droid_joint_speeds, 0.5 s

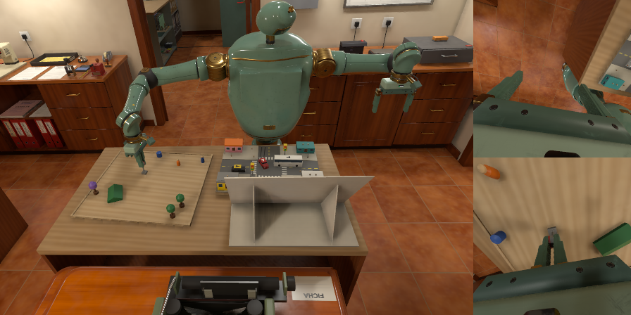R joints 75 83 -77 87 -121 96 74, 421 -558 62, 0 0 -100, 99 -17 0, 8. L joints -9 87 41 117 160 -149 88, 340 458 243, 0 0 -100, 0 -100 0, 110. Torso joints 310. Base. Camera 1379 -107 812, -79 -4 -61, -2 100 -4

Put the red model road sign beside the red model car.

[0.10, 0.05, 0.06, 0.18, -0.09, 0.22, 0.01, 1.00, 0.00, 0.00, 0.00, 0.00, 0.00, 0.00, 0.00, 0.00, 0.000, 0.000, 0.000, 0.000]
